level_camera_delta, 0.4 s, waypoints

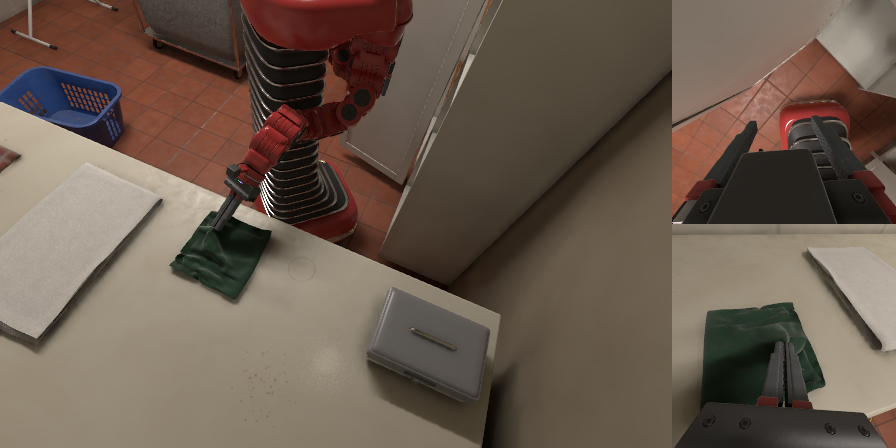R -206 796 473, -51 62 -60, -76 0 65, 2. L 335 1053 1437, 0 100 0, 38 0 -92, 80. Camera 1750, 10 84 53, 99 -12 0

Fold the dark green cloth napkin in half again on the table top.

R501495497500501500501
